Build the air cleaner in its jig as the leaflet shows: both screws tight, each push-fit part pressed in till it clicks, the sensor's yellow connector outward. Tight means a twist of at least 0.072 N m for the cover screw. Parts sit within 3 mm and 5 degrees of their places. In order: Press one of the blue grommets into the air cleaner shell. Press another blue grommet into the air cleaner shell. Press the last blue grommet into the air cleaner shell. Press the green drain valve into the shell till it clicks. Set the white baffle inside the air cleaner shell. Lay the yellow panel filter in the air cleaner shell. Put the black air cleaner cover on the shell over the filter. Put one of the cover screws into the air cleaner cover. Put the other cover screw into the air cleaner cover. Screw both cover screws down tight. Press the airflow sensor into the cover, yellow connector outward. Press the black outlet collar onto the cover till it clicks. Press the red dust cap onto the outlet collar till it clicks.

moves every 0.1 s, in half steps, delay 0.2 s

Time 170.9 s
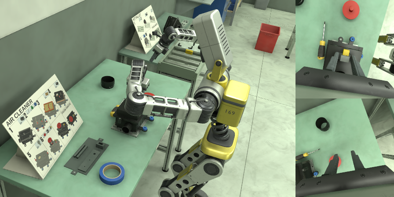C534 R530718678464591518545500589039e611686701 L512736599509597522593500463038e507688515

hold
R488506500498500502505 L500488498
R473514497500498502515 L497476493500498500500
R450524495 L488464482500486500500
R429532491500496502513 L479458467502474500500
R415540490501496504500e435504482 L468466451506456499500
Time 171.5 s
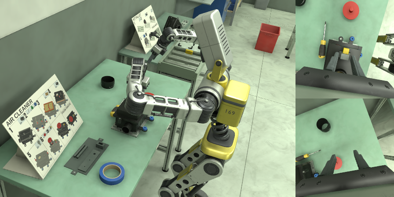C534 R526720677463591518544500590054e609687701 L511732598508597522594500465038e508687515

R406544489503496504513e430506477 L460478442508440498500
R402546488503496504500e423514470 L457484437506434499500
R402546488501496506513e424516466 L455486435506434501500
R402546488501496506500 L455486435507434503500
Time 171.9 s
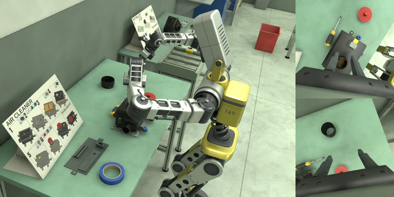C534 R507729675461590518542500591080e595688697 L504725587500596528600500501038e511684503

R402546488501496506512 L455488435507432503500
R402548490501496506500 L455486433507432503500
R409550493503496506504 L455486433505434503500
R422552497503496504500 L457486433505434505500e527494462
